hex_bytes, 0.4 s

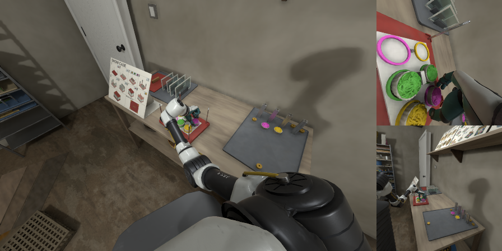R 51 581 544, 49 86 -12, 22 1 97, 56, tips 15 11 124, 23 82 126, 6 83 126, -9 40 66, -21 39 60. Base. Camera 637, 1 76 65, 100 -1 0

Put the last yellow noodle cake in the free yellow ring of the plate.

5178645757AC89A8F66137FF7E580080181C800800800800800800800800800800800800800
